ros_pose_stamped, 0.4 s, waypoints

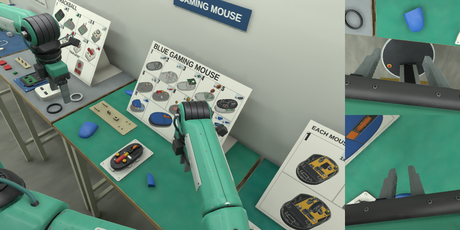R 504 -382 861, 0 0 -100, -59 -81 0, 22. L 420 53 982, 0 0 -100, -20 -98 0, 77. Camera 76 -563 1478, 65 37 -67, 55 -83 7
right_pose: {position: {x: 0.5039, y: -0.3823, z: 0.8609}, orientation: {x: -0.951, y: 0.309, z: -0.001, w: 0.002}}
right_gripper: {position: 0.0217}
left_pose: {position: {x: 0.4200, y: 0.0528, z: 0.9824}, orientation: {x: 0.995, y: -0.101, z: 0.000, w: 0.002}}
left_gripper: {position: 0.0772}

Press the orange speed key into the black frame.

right_pose: {position: {x: 0.5433, y: -0.4663, z: 0.8541}, orientation: {x: -0.998, y: 0.070, z: 0.000, w: 0.003}}
right_gripper: {position: 0.0247}
left_pose: {position: {x: 0.4201, y: 0.0528, z: 0.9823}, orientation: {x: 0.995, y: -0.102, z: 0.001, w: 0.002}}
